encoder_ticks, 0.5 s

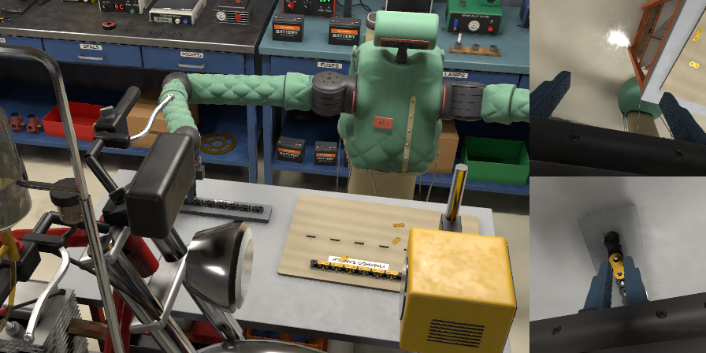R joints 85 90 -73 111 -86 101 -65, 578 -642 51, 0 0 -100, -100 6 0, 15. L joints 115 66 -83 106 110 -115 45, 647 425 279, 0 0 -100, 0 -100 0, 110. Torso joints 484. Base. Camera 2142 -201 1342, -79 -11 -60, -12 99 -1
3016,3077,1219,3314,1073,3198,1306,15,3357,2794,1105,3254,3294,738,2565,110,484,0,0,2048

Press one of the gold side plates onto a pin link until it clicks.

3014,3077,1218,3315,1072,3195,1306,0,3357,2794,1105,3254,3294,738,2565,110,484,0,0,2048
